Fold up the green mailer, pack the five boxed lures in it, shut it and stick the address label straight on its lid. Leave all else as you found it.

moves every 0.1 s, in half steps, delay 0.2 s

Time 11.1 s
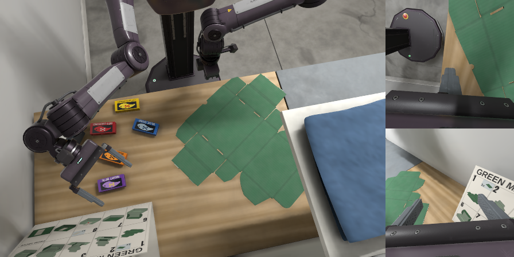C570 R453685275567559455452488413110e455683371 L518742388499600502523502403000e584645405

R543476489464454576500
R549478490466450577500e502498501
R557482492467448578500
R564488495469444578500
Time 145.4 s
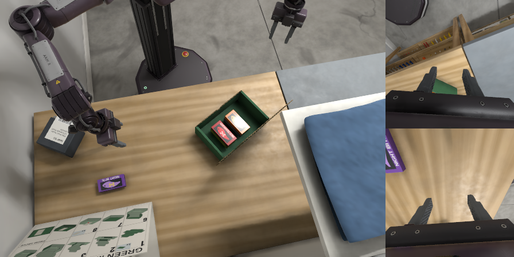C570 R439736326527596505477501597070e386665385 L586723417489595472594501466051e598648508

B526455500
B527452500
B526454500
B523460500
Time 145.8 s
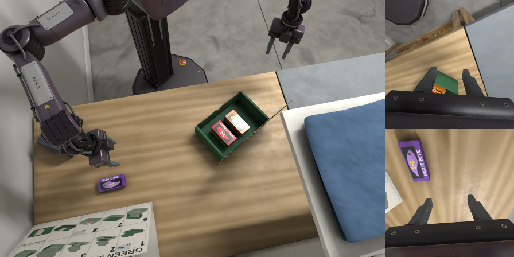C570 R433738303527596506477500597070e380665364 L580724394489596473594501466051e592648487

B518470500
B511482500
hold
hold
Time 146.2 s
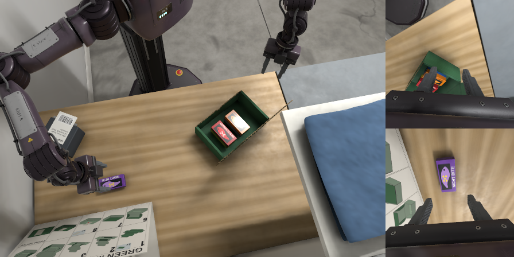C570 R428738287527596506477500597070e375665349 L575723378489596473594501466051e588648473

hold
hold
hold
hold
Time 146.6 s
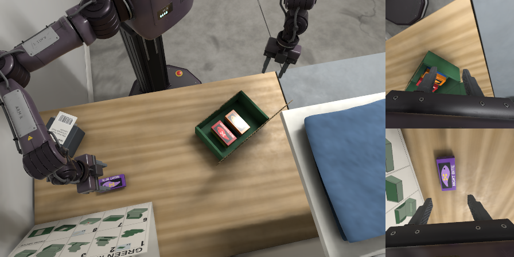C570 R429737289527596505477501597070e376665349 L575723380489596472594501466051e588648472

hold
hold
hold
hold
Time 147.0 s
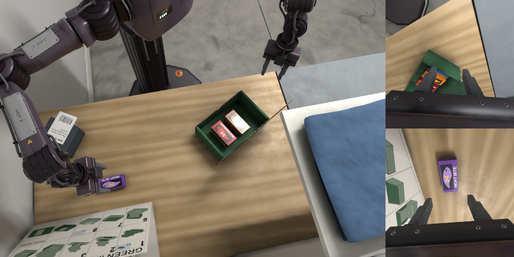C570 R428737288527596506477500597070e376665349 L575723379489596473594501466051e588648472

R499510502
R499524502
R499544502
R498562504
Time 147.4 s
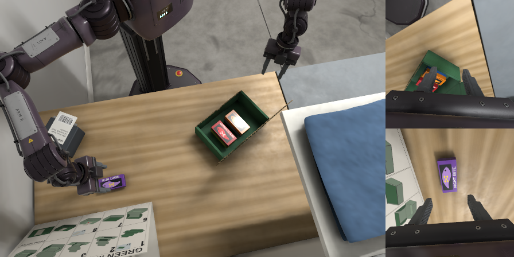C570 R428740288527596506477500597070e376665349 L575723379489596473594501466051e588648472

R498572504
R498572504
R499562502
R501546503
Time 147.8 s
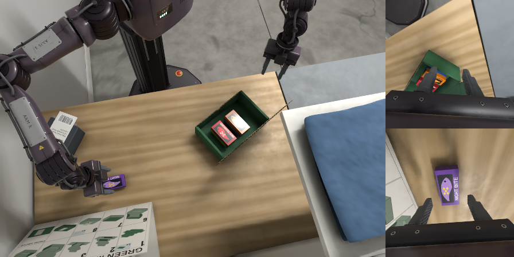C570 R428756288527596506477500597070e377666347 L575723379489596473594501466051e588648472

R501524503
hold
hold
hold
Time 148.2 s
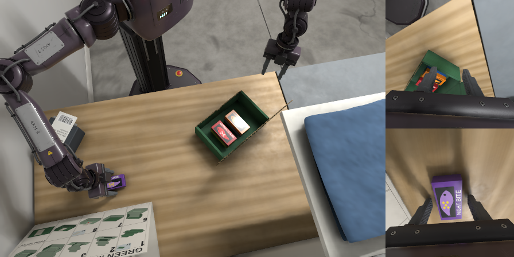C570 R428762288527596506477500597070e378666345 L575723379489596473594501466051e588648472

hold
hold
R499498502500500500464
hold
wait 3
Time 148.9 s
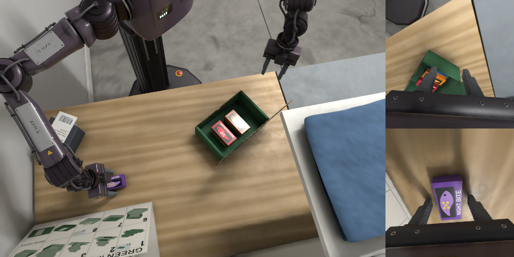C570 R428762288527596506477500597070e378666345 L575723379489596473594501466051e588648472

hold
hold
hold
R501480503
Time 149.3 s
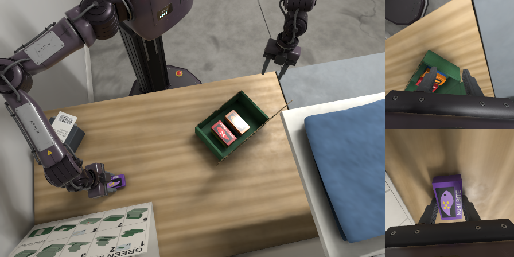C570 R428762288527596506477500597044e378666345 L575723379489596473594501466051e588648472

R501446503
R502416505
R507398508500498500500
R528408516500496500500
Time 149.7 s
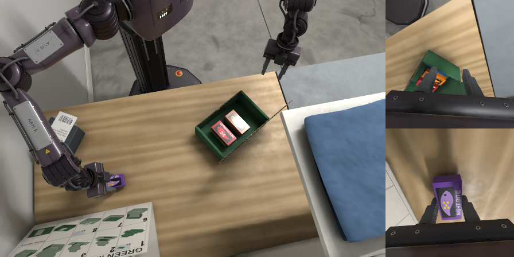C570 R428755288527596506478501597043e376665348 L575723379489596473594501466051e588648472

R559438530502492501500
R587468541502490501500
R606486548500488500500
R614496554500486500500
